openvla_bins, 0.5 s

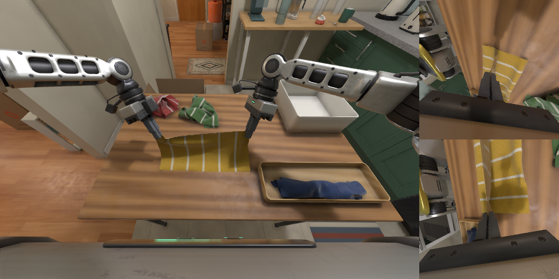R 132 -20 480, -23 86 46, -11 -49 86, 2. L -177 -16 477, 38 82 42, 18 -51 84, 2. Base. Head 0 54. Camera 1338, 0 -58 -81

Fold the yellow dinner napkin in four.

130 125 161 123 129 127 7 129 127 161 123 128 130 7 128 128 128 128 128
